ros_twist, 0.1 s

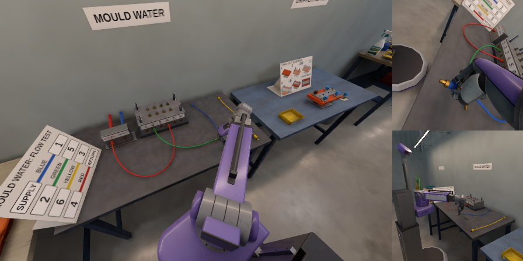R 349 -352 94, -12 -11 -99, 45 88 -16, 11, tips 14 34 122, 24 60 122, 6 60 122, -7 29 65, -17 30 61. Base. Camera 17 120 809, 53 -40 -75, -60 -80 0

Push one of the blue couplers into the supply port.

twist: {linear: {x: -0.003, y: -0.001, z: 0.001}, angular: {x: 0.00, y: 0.00, z: 0.00}}
gripper: {position: 0.000}
thumb: {thumb_x: 0.000, thumb_y: 0.000, thumb_z: 0.000}
index: {index_x: 0.000, index_y: 0.000, index_z: 0.000}
middle: {middle_x: 0.000, middle_y: 0.000, middle_z: 0.000}
ring: {ring_x: 0.000, ring_y: 0.000, ring_z: 0.000}
little: {little_x: 0.000, little_y: 0.000, little_z: 0.000}
cmd_vel: {linear: {x: 0.054, y: 0.297}, angular: {z: 0.00}}
